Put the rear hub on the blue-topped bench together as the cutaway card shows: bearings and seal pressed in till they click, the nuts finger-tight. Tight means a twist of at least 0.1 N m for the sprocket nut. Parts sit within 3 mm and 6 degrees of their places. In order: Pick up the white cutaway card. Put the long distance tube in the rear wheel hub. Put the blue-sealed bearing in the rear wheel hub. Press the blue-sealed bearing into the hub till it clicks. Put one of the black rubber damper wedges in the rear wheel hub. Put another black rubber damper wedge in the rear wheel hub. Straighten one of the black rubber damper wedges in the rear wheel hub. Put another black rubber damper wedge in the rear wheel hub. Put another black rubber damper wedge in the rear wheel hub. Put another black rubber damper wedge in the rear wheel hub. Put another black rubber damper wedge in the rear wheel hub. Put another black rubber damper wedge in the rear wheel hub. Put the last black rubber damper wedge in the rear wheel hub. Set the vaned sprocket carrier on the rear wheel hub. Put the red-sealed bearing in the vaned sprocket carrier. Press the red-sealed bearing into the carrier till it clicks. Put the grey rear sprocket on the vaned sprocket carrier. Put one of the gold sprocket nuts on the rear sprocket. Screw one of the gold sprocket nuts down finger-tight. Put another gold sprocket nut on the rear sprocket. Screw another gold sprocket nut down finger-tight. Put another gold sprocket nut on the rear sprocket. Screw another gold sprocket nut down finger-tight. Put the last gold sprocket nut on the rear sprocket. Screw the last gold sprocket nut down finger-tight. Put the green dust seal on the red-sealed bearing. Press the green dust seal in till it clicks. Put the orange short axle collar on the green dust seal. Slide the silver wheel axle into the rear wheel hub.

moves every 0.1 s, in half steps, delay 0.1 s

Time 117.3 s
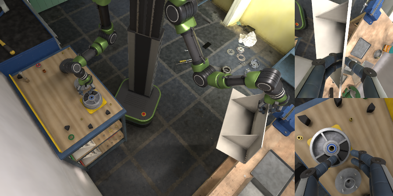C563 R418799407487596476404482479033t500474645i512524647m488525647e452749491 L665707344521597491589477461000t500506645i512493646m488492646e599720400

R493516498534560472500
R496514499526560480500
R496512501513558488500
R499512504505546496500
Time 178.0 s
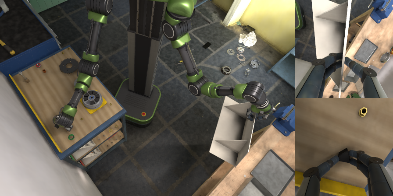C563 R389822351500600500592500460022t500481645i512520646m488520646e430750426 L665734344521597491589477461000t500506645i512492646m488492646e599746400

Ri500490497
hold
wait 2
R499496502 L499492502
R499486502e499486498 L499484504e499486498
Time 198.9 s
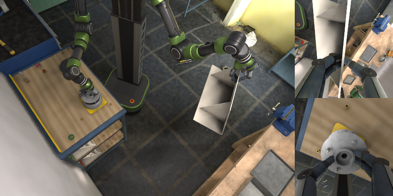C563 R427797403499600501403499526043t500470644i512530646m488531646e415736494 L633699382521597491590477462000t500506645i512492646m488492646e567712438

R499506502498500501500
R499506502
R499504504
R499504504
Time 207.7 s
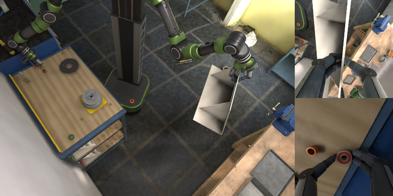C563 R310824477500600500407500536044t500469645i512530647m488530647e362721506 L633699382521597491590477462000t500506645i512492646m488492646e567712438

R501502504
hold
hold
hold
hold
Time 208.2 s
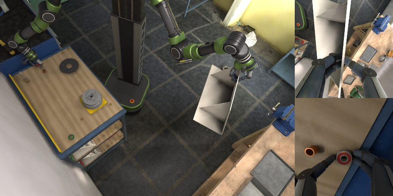C563 R310824477500600500407500536046t500468645i512531647m488531647e362721506 L633699382521597491590477462000t500506645i512492646m488492646e567712438

R502500501
hold
hold
R501498502m500500499
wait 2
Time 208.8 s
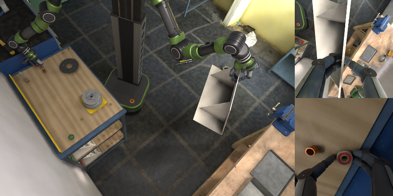C563 R310824477500600500407500536046t500468645i512531647m488531646e362721506 L633699383521597491590477462000t500506645i512492646m488492646e567712438

Rt500504500i500496500m500496500
Rt500505500i500495500
Rt500505500i500495500m500496500
Rt500505500i500495500m500495500
Rt500505500i500495500
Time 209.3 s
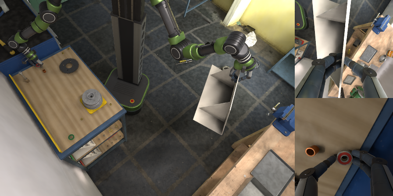C563 R310824477500600500407500536035t500474645i512526647m488527646e362721506 L633699383521597491590477462000t500506645i512492646m488492646e567712438

Rt500505500i500495500m500496500
Rt500502499i500498499m500499499
Rt500507498i500495499m500495499
Rt500512496i500491497m500491498
Rt500513496i500490497m500490498
Rt500513496i500489497m500489497
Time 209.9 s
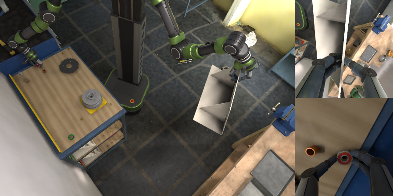C563 R310824477500600500407500536032t500475645i512524647m488526646e362721506 L633699382521597491590477462000t500506645i512492646m488492646e567712438

hold
R501496502
R501482502
R501460502
R504428499500502500500
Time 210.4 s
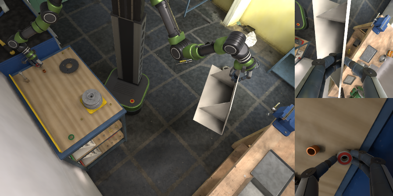C563 R310822477500600500407500536032t500476645i512524646m488525646e365724507 L633699382521597491590477462000t500506645i512492646m488492646e567712438

R512404497500504500500
R527396486496510507500
R542398478492516517500
R567412465490520517500
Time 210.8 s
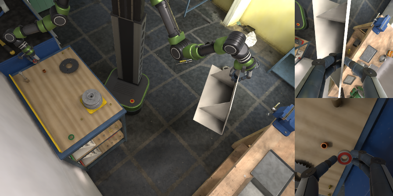C563 R313807475497600499408498540032t500476645i512524646m488525646e375730510 L633699383521597491590477462000t500506645i512492646m488492646e567712438

R590428450493518510500
R608450434496512499500
R616472426500504492500
R620488423504500486500
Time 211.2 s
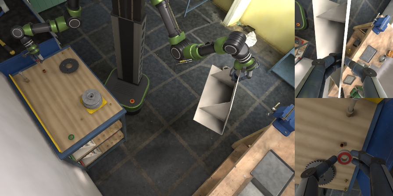C563 R331794464492600496413494548032t500476645i512524646m488525646e397738514 L634699383521597491590477462000t500506645i512492646m488492646e567712438

R621498422506498484500
R623500422506500486500
R624500424504502491500
R626500423501506496500
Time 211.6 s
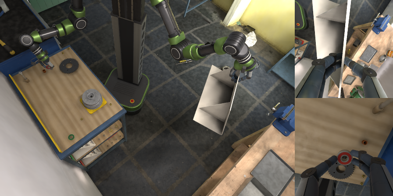C563 R353794449499600501412499548032t500476645i512524646m488525646e404740514 L633699382521597491590477462000t500506645i512492646m488492646e567712438

R626500425498508499500
R626500423498510499500
R624500424498510499500
R623500422498510499500
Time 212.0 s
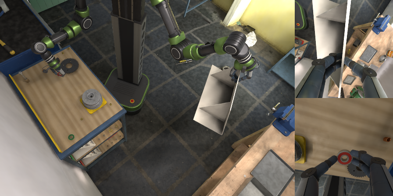C563 R375794435499600501415499553032t500476645i512524646m488525646e410740515 L634699383521597491590477462000t500506645i512492646m488492646e567712438

R623500422498508499500
R623500422498508499500
R624500424498508499500
R626500423498510499500
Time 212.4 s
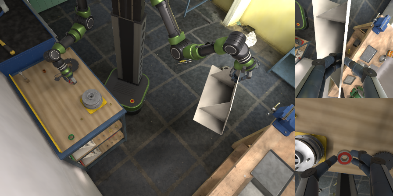C563 R395794423499600501417499556032t500476645i512524646m488525646e412740514 L633699382521597491590477462000t500506645i512492646m488492646e567712438

R626498423498508499500
R620498425498508499500
R610498432498506499500
R586504445498506499500
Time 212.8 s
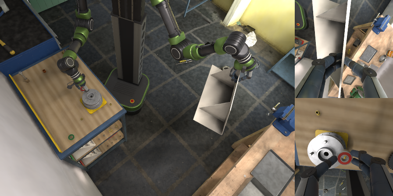C563 R419794408499600501421499561032t500476645i512524646m488525646e415739505 L633699382521597491590477462000t500506645i512492646m488492646e567712438

R558512463
R532514481
R513508494
hold
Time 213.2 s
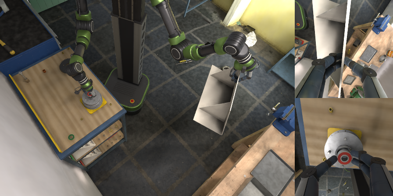C563 R427796402499600500422499562032t500476645i512524646m488525646e416738500 L633699382521597491590477462000t500506645i512492646m488492646e567712438

R499500502
hold
hold
hold
hold
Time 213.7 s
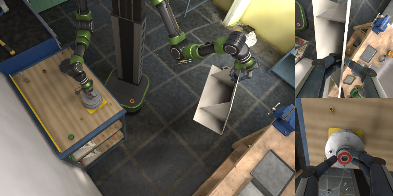C563 R427796402499600500422500562032t500476645i512524646m488525646e416738500 L633699382521597491590477462000t500506645i512492646m488492646e567712438

hold
hold
hold
hold
R497498503
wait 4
R499498504
hold
hold
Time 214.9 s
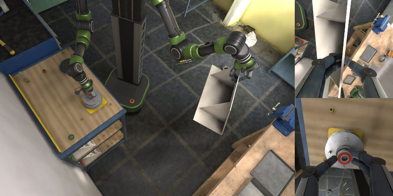C563 R427796403499600500422500562032t500476645i512524646m488525646e416738500 L633699382521597491590477462000t500506645i512492646m488492646e567712438

R499506504500502500500
R499514504
R499518504
R499514502500500500500
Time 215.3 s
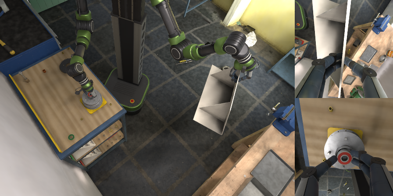C563 R427798403499600500422499563032t500476645i512524646m488525646e416738500 L633699382521597491590477462000t500506645i512492646m488492646e567712438

hold
hold
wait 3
R499502502t500506499i500495499m500495499
Rt500499500i500499500m500499500
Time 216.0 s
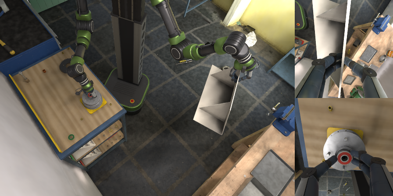C563 R427799403499600500422499563032t500476645i512524646m488525646e416738500 L633699382521597491590477462000t500506645i512492646m488492646e567712438

Rt500498500i500502500m500502500
Rt500498500i500503500m500503500
Rt500497500i500504500m500504500
Ri500504500m500504500
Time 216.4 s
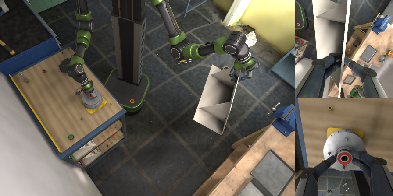C563 R427799403499600500422499563036t500473645i512525646m488527646e416738500 L633699382521597491590477462000t500506645i512492646m488492646e567712438

Ri500504501
Ri500504501m500501500
R497500505i500504501m500499500
Ri500505501
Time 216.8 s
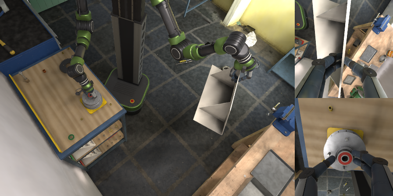C563 R427799402499600500422499563041t500471645i512527646m488530646e416738500 L633699382521597491590477462000t500506645i512492646m488492646e567712438

R497498505t500499500i500503500
R499490502500500500500i500501500m500500501
R499484502t500499500i500499500m500501500
R499480502t500499500
